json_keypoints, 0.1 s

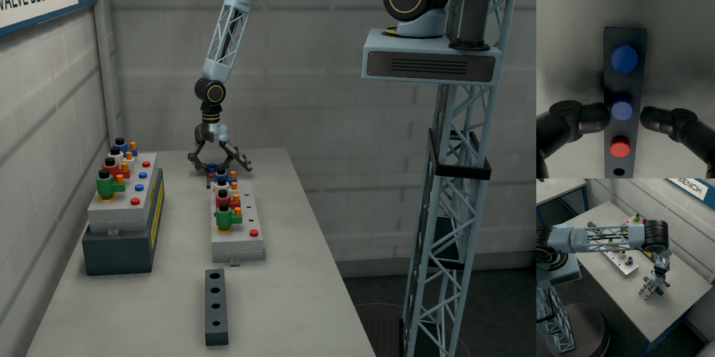R 672 -101 22, 0 0 -100, -94 -33 0, 25, tips 0 -25 158, 30 125 157, 0 23 160, -30 125 157. Base. Camera 123 1445 684, 20 -90 -39, -97 -23 1
{"arm": {"points": [671.3, -101.6, 142.0, 692.7, -93.8, 22.0, 650.3, -108.8, 21.9], "thumb": [0.0, -25.3, 157.7], "index": [30.3, 125.0, 156.7], "middle": [0.0, 23.0, 159.8], "ring": [-30.3, 124.7, 156.7]}, "base": [0.0, 0.0, 0.000]}

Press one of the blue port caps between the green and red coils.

{"arm": {"points": [671.5, -101.8, 140.1, 688.8, -95.7, 20.2, 655.1, -107.6, 20.0], "thumb": [0.0, -21.0, 157.7], "index": [30.3, 125.2, 156.7], "middle": [0.0, 18.3, 159.8], "ring": [-30.3, 124.3, 156.7]}, "base": [0.1, 0.1, 0.000]}
